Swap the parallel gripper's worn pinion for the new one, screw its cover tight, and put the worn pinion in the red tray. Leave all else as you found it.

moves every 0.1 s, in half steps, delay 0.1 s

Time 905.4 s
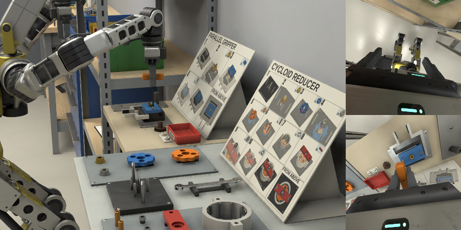C517 R485613707500600500515500599017e432578662 L396592803500600500539500408110e370571861

R501502502498600501500
R500502500500602500500e494486502
R500502500500600500500
R500502500500598500500e502504499
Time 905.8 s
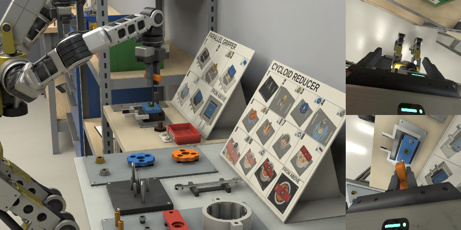C517 R485613707500600500574500568017e431576663 L396592803500600500539500408110e370571861

R500502500500588500500
R500502500502578499500
R500502500502564499500
R500502500500548500500
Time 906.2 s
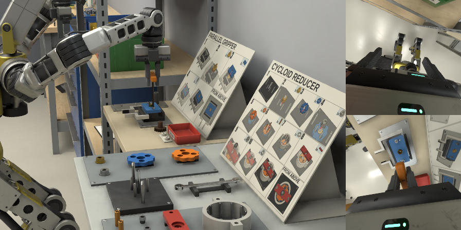C517 R485613707500600500599500510017e431576663 L396592803500600500539500408110e370571861

R498502501500532500500
R498502501500518500500
R501502502501508502500
hold
